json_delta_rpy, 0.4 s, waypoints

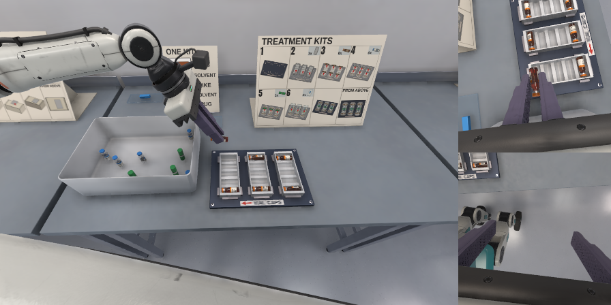R 290 -329 322, 0 0 -100, 0 -100 0, 128. L 471 101 129, 9 -47 -88, -98 -18 0, 14. Base. Head 10 52. Camera 144 13 486, 60 11 -79, 17 -98 0

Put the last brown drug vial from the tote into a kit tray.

{"right": {"position": {"x": 0.2, "y": 0.0, "z": -0.1}}, "left": {"position": {"x": 0.4, "y": -25.1, "z": -61.5}, "rotation": {"roll": -6.6, "pitch": -1.0, "yaw": 1.7}, "grip": 0.07}, "base": {"forward": 0.1, "left": -0.1, "turn_left": 0.0}}
